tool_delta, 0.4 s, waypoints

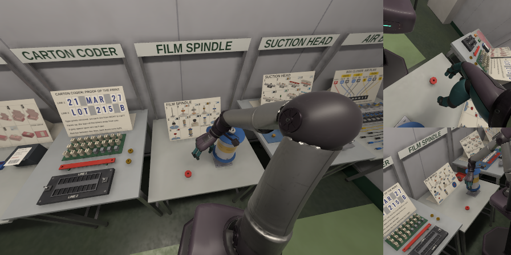R 64 597 346, -1 100 2, -90 0 -44, 61, tips 15 9 124, 23 84 125, 6 85 126, -10 40 66, -21 40 60. Base. Head 13 48. Camera 826, 0 74 67, 100 0 0

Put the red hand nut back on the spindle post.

R485582651500503452501t500500500i500500500m500501500r500500500l499500499 B500500500 E500500
